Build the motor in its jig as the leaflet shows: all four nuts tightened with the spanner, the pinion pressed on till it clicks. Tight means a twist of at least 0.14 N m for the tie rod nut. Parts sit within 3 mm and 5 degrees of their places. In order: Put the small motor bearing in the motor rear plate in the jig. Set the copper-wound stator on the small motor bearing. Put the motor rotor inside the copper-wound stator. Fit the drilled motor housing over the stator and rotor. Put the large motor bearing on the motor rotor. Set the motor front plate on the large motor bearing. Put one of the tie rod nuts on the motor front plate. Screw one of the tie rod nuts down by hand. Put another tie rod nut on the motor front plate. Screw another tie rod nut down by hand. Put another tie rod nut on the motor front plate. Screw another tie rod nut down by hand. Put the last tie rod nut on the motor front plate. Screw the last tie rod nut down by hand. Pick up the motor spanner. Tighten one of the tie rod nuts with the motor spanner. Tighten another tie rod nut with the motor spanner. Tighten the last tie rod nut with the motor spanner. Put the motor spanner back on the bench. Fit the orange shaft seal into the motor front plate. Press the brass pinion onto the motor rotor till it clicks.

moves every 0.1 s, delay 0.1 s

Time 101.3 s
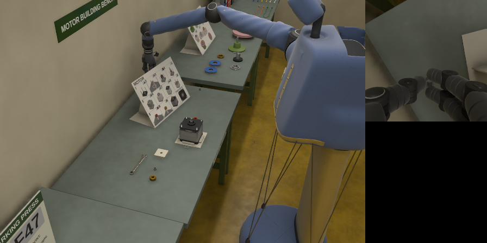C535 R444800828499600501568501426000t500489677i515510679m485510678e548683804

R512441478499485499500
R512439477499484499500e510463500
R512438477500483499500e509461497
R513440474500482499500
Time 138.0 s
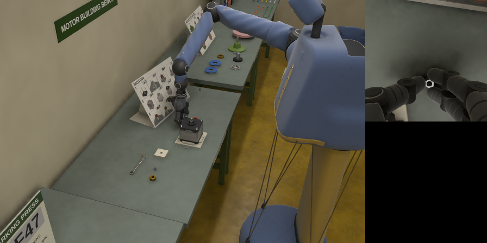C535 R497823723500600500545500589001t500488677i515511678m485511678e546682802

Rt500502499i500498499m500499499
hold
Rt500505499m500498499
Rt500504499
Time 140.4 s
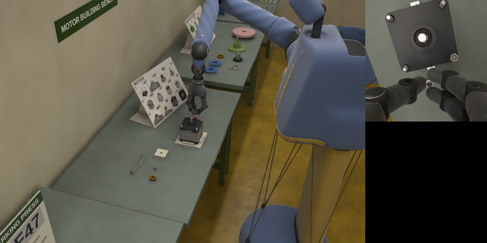C535 R521791702500600500419500558000t500489677i515510678m485511678e547654795

R514502488500496499500
R510502491e496502495
R505501495500499500500e499500498
R502500498
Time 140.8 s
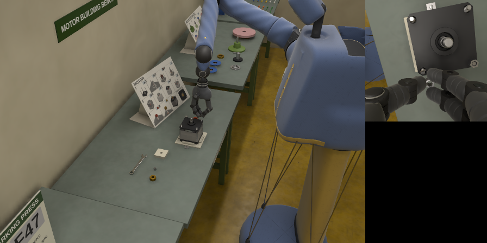C535 R526792698500600500416500554000t500489677i515510678m485511678e544654791

R501499499
hold
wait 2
R500499498
hold
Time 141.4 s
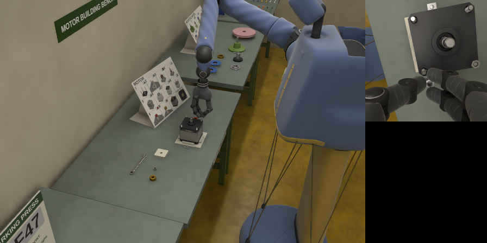C535 R526792698500600500416500554000t500489677i515510678m485511678e544654791

hold
hold
R501499498500499500500
R502499495499498500500
R503500494499497500500
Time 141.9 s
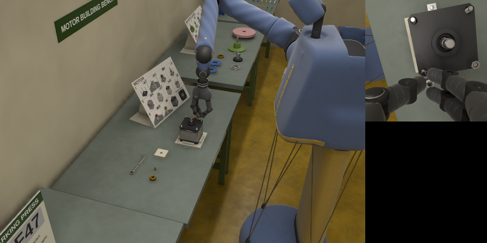C535 R526792698500600500415500553000t500489677i515510678m485511678e544654790

R503500494499496500500
R503500493499495500500
R503501494499495500500
R502502497
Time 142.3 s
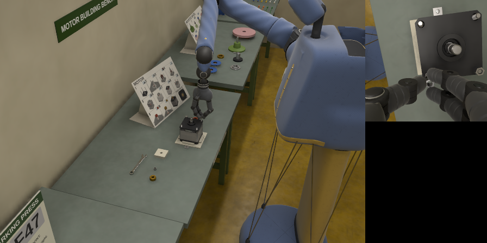C535 R527793695500600498412501548000t500489677i515510678m485511678e543655790

R501502499
R501502499
R501503499
R501503499
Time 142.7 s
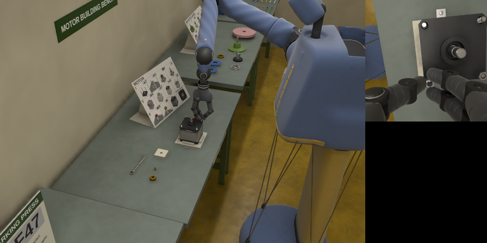C535 R527794695500600498411501546000t500489677i515510678m485511678e543656790

R501503499
R501503499
R501502499
hold
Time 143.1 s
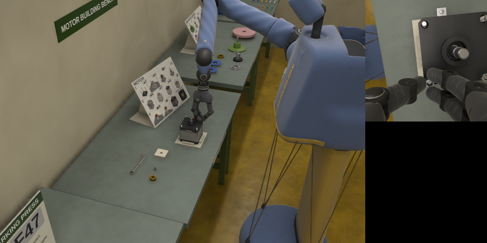C535 R527796695500600498411501546000t500489677i515510678m485511678e542658790

R501499499
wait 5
R501500499502507500500t500503499i500497499m500497500
R500500498503516500500t500504498m500497499
R500500498502529500500i500496499
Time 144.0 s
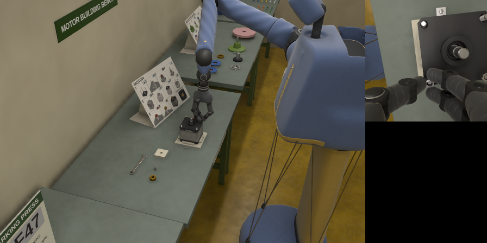C535 R527796695500600498413501550000t500489677i515510678m485510678e541658789

R499500498500541500500e500507502
R499500498500548500500
R499500498500549500500
R499500498500550500500e500509503
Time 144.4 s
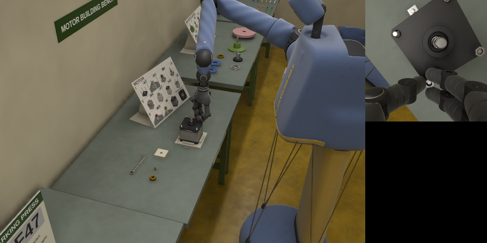C535 R526796694500600500452500588000t500489676i515509678m485510678e540659788

R499500499500550500500
R499500499500550500500e501507504
R499500500500550500500
R499500500500549500500
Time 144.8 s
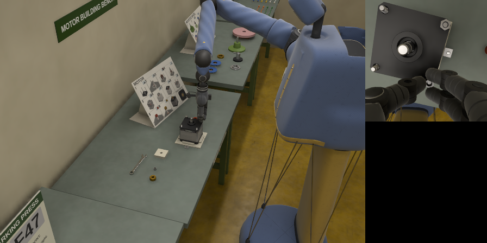C535 R525796694500600500523500597000t500489676i515508678m485510678e540662789

R499500500500550500500e502508506
R499500501500550500500
R499499501500550500500
R500499501500550500500e503507507
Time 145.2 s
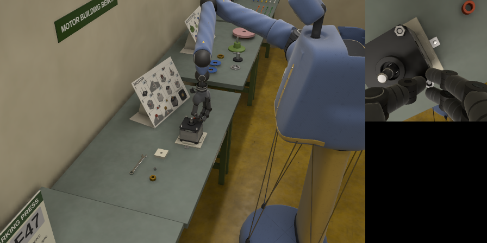C535 R525796695500600500583500556000t500489676i515508678m485510678e541665791

R500500502500550500500
R501500502500549500500
R502499501500550500500e503507506
R502499501500550500500
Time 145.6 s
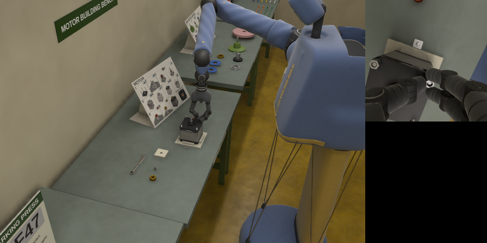C535 R524796696500600500599500486000t500489676i515509678m485510678e541668793

R502499501500548500500e503506506
R502499501500548500500
R503499501500548500500e503506506
R503499500500548500500
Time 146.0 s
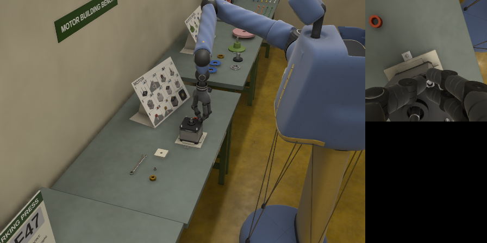C535 R525796696499600500565500424000t500489676i515509678m485511678e542670794

R503499500500548500500e502506504
R503499499500547500500
R503499499500548500500e502507505
R503499498499548500500
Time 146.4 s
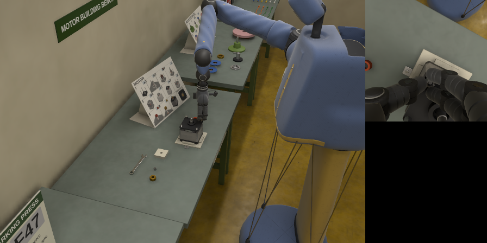C535 R526796697499600500500500400000t500490676i515509678m485511678e542672795

R503499498499547500500e503506504
R503499498500547500500
R502499497500547500500e500505501
R502499497500548500500
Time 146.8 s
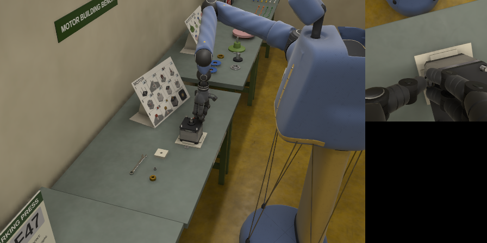C535 R527796697499600500435500424000t500490676i515509678m485511678e542674796

R501499498500536500500
R501499498500517500500
hold
hold
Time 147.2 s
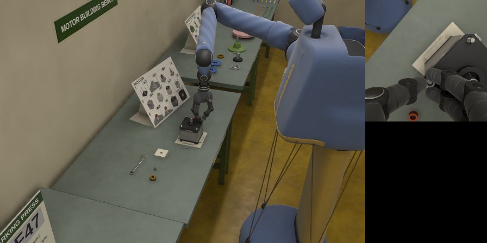C535 R527796696500600501406500465000t500489676i515509678m485510678e542676796

R500498499500496500500t500503499i500498499e502493501
R500498499500490500500t500501499i500500499m500499499e502483499
R500498500500477500500t500497500i500504500m500503500e502480497
R500498500500465500500t500495500i500506500m500505500
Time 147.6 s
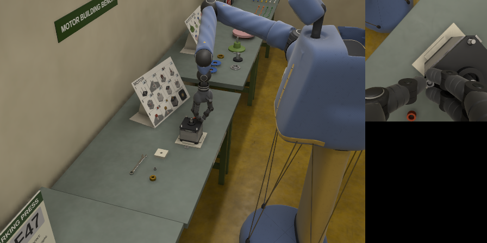C535 R527796696500600500409500459000t500489676i515509678m485510678e542673795

R499498500500459500500t500495501i500505500m500505501e503493502
R499499501500456500500
R499498500500454500500t500499500
R500498499501452500500e501495501
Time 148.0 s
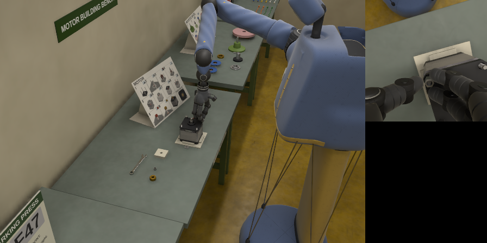C535 R526796697500600500446500416008t500484677i515515678m485515678e542668794

R499499498501451500500
R499499498501452500500e500495499
R500499498500452500500
R500498498500452500500e501495500
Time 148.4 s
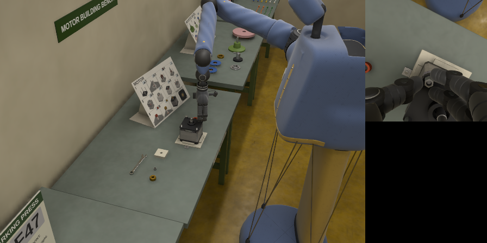C535 R526796697500600500514500401009t500484676i515515678m485515678e542666793

R499499498500452501500
R499499498500453501500
R500499498501454500500e500505502
R500498498501453500500
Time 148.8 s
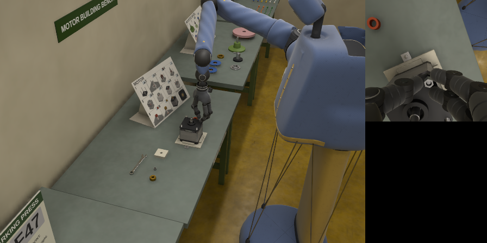C535 R525796696500600500575500434009t500484676i515515678m485515678e542664792

R501499497500453500500e501499501
R501499497500453500500
R501499497501452501500e499495497
R501499497500452501500
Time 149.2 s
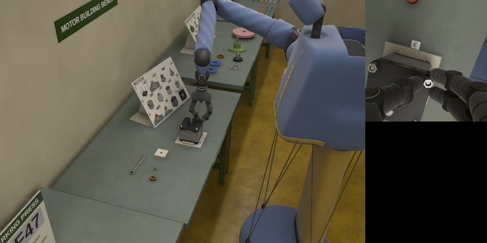C535 R525796696500600500600500498009t500484676i515515678m485515678e541663791

R501498497500452500500e501495500
R502499498500452500500
R502499498501452500500e500494498
R502499498501452500500
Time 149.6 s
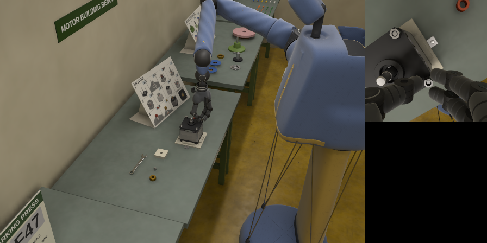C535 R525796695500600500577500564009t500484676i515515678m485515678e540661789

R502498498500451500500e501495498
R503498498500452500500
R503499499500452500500e502494501
R503499499500452500500
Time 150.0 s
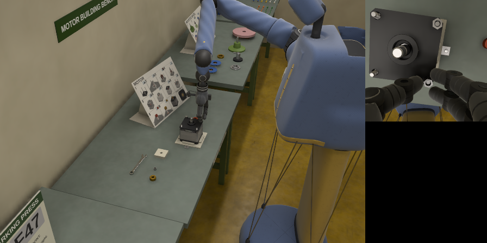C535 R526796695500600500516500599009t500484677i515515678m485515678e540658788

R502498499500453500500
R502499499500452500500e502495500
R502500500500452500500
R502500500501452500500
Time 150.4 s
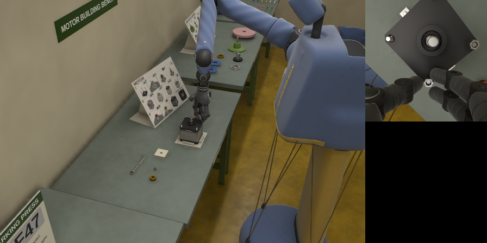C535 R526796695500600500447500585009t500484676i515515678m485515678e540655786

R502500500500463500500
R501500499500482500500
hold
hold
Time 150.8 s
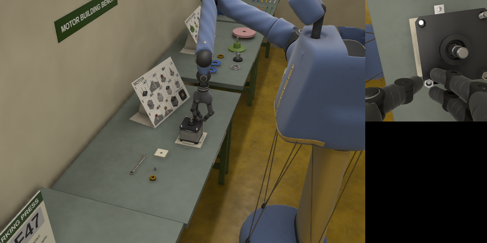C535 R527796695500600500412500548009t500484676i515515678m485515678e540654786

R501498498500502500500t500504500i500496500m500495500
R500498498500507500500t500505500i500495500e501499501
R500499498500523500500t500505500i500495500m500494500
R500499498500539501500t500500499i500495500m500494500
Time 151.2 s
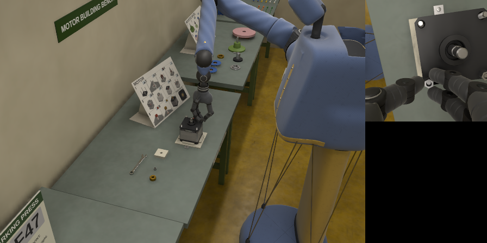C535 R527796695500600500414500552003t500487677i515512678m485512678e540654786

R499499498500546501500t500502499i500499499m500498499e500508504
R499499499500548500500t500505498i500498499m500497498
R499499498500549500500i500500499m500498498e501506506
R499499499500549500500i500499500
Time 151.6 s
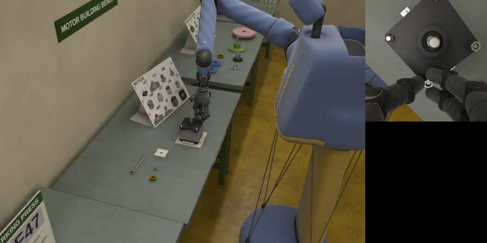C535 R526796695500600500462500592000t500487677i515509678m485510678e540656787

R499498499500548500500
R499499500500548500500m500497499e502508507
R500499500500548500500
R500499500500548500500e502506505
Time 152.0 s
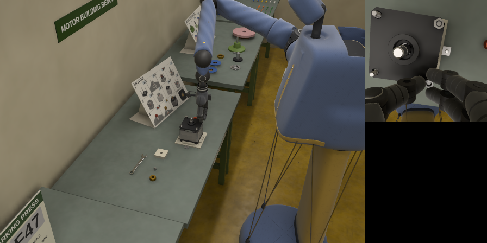C535 R525796694500600500532500595000t500488677i515509678m485510678e540659788

R500499500500549500500
R500498500500549500500
R500499501500548500500e502507505
R501499501500548500500
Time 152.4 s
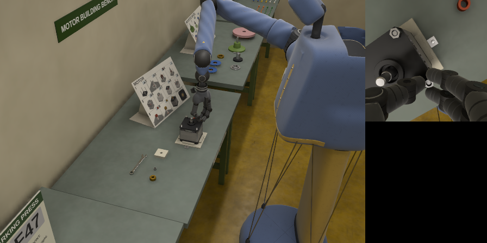C535 R525796695500600500587500550000t500488677i515509678m485510678e541662790

R501499501500549500500
R502499501500549500500e503506506
R502499501500548500500
R502498500500548500500
